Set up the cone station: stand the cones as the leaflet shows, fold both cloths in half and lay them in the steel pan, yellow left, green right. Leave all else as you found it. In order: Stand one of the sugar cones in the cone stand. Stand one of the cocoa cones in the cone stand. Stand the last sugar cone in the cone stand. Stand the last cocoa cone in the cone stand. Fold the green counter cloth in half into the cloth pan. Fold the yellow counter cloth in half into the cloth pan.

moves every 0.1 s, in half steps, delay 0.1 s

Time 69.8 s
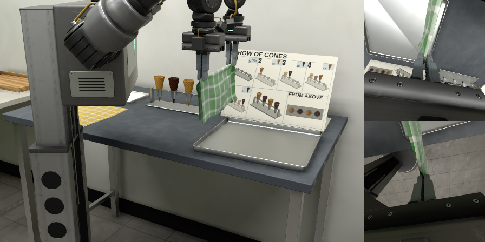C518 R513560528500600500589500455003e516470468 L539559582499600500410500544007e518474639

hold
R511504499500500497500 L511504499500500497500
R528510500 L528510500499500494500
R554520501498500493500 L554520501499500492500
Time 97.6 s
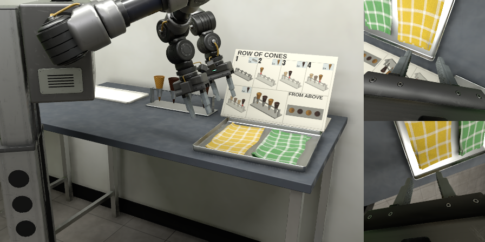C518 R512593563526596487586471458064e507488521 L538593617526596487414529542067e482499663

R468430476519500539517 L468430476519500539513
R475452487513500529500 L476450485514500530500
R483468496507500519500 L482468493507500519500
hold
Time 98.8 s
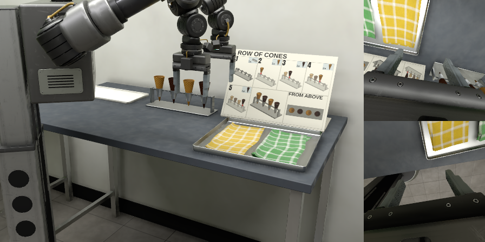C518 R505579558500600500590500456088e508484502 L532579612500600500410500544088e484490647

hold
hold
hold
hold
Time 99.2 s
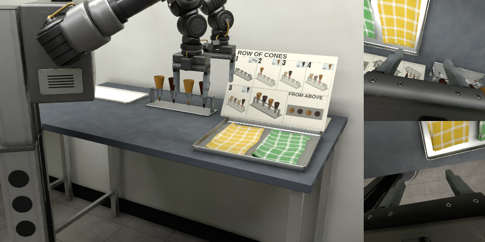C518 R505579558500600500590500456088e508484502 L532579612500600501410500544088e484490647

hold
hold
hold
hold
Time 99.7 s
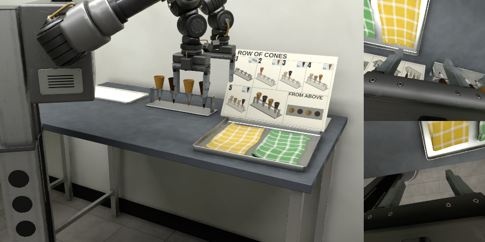C518 R505579558500600500590500456088e508484502 L532579612500600501410500544088e484490647

done
